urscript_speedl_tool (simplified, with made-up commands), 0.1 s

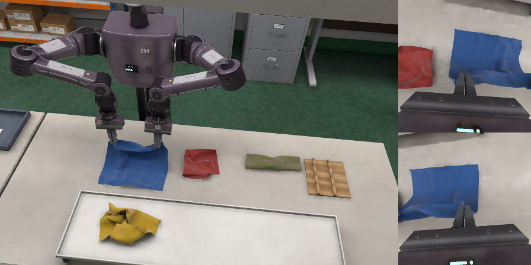R -333 1196 1094, 5 98 -20, -99 7 8, 3. L -142 1198 1078, -8 98 -19, -99 -7 8, 3. Base. Camera 2130, 2 72 69, 100 -3 0

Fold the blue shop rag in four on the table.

right: speedl(in_tool([-0.035, 0.005, 0.021, 0.01, -0.06, 0.00]), a=5)
right: rq_move(243)
left: speedl(in_tool([-0.031, 0.003, 0.016, 0.00, -0.07, 0.00]), a=5)
left: rq_move(243)
set_base([0.000, 0.000, 0.00])
